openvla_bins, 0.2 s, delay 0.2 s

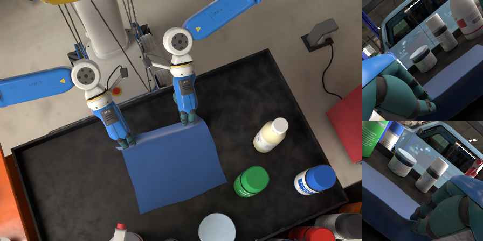R -138 59 1051, 23 53 82, 35 74 -57, 0, tips 14 40 125, 23 50 125, 6 45 63. L 10 0 1070, 1 62 78, -30 -75 59, 0, tips 15 -38 125, 17 -52 126, 6 -45 62. Base. Camera 2013, 1 -28 -96

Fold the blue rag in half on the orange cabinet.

137 150 121 150 119 127 0 128 128 128 128 128 128 128 128 128 137 151 120 152 123 132 0 128 128 128 128 128 128 128 128 128 128 128 128
